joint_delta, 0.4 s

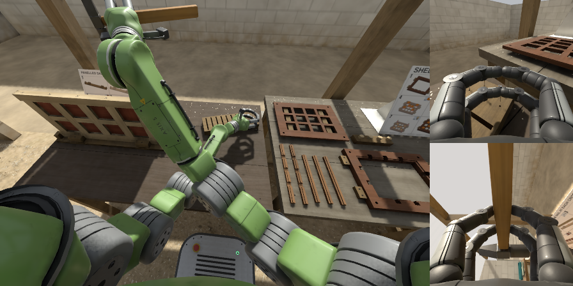R joints -54 35 57 51 127 63 4, 595 296 1273, 90 43 5, 5 2 -100, 19, tips 18 -15 146, 18 20 146, -18 18 146, -18 -13 145. L joints -19 22 24 44 85 -31 19, 745 -144 829, 70 -70 -11, -71 -71 0, 0, tips 18 7 130, 18 -6 130, -18 -6 130, -18 5 130. Torso joints 556. Base. Head 6 53. Camera 108 9 1395, 60 6 -80, 10 -99 0

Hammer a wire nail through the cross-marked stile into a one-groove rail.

R500501500500500501502485t500532482i500455473m500456472r500540474 L500495510500490498512500t500498502i500497502m500503499r500497499 B500500500
